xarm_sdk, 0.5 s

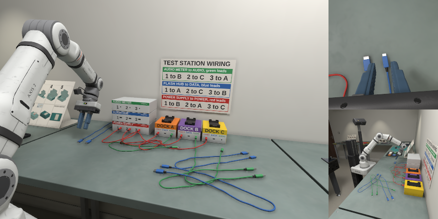R 512 242 72, -45 -8 -89, -18 98 0, 25. Base. Camera -42 -416 324, 90 39 -20, 40 -92 4
arm.set_servo_cartesian([512.1, 241.8, 72.3, 179.7, -27.4, -169.5])
arm.set_gripper_position(189)
base.move(0.0, 0.0, 0.0)

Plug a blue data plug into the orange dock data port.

arm.set_servo_cartesian([511.6, 247.9, 40.5, 180.1, -26.4, -165.9])
base.move(-0.1, 0.0, 0.0)
